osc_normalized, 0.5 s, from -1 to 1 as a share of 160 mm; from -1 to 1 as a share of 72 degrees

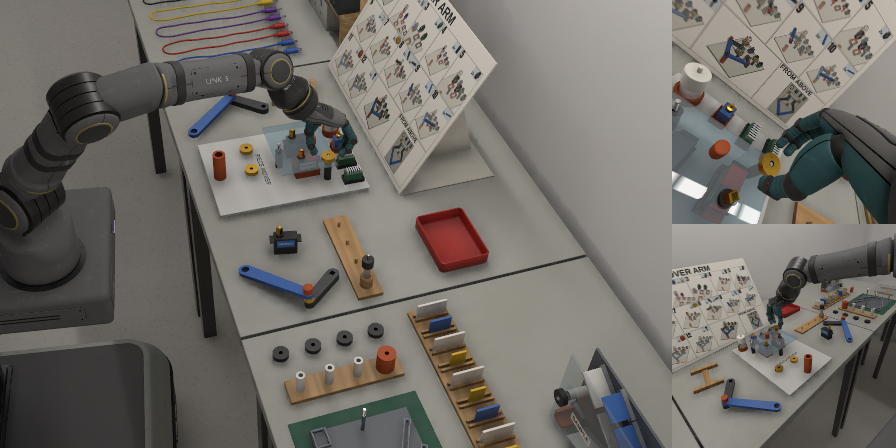R 580 68 78, -1 0 -100, 100 -3 -1, 36, tips 13 15 104, 18 64 105, 4 64 105. Camera 353 -1159 1134, 14 69 -71, 99 -16 4

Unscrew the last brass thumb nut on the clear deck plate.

[0.001, -0.009, 0.006, 0.004, -0.005, -0.541, 0.10, 0.000, 0.000, 0.000, 0.000, 0.000, 0.000, 0.000, 0.000, 0.000]
